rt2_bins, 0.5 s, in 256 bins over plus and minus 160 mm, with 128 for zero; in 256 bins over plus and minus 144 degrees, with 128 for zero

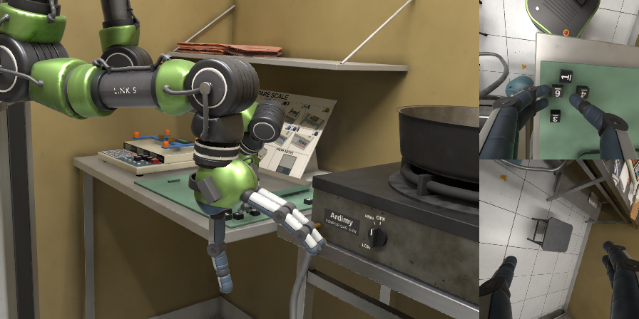R 333 -397 150, 48 -34 -81, 66 -47 59, 126, tips 0 -75 146, 12 74 147, -12 74 147. L 395 183 45, -3 6 -100, -50 86 7, 30, tips 0 24 145, 12 -23 147, -12 -23 147. Base. Camera 185 -1006 423, 17 96 -21, 99 -16 5

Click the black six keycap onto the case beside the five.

0 128 128 128 128 128 128 0 128 128 128 128 128 128 128 128 128 128 127 119 128 128 128 199 128 126 128 128 130 128 128 131 128 128 128 128
